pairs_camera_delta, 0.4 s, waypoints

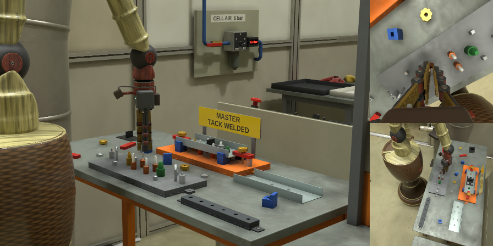R -125 69 1845, 0 98 21, 18 20 -96, 7. Base. Camera 530, 0 -98 -20

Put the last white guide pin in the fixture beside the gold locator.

position x=+0 y=+6 z=+2 grip=-1
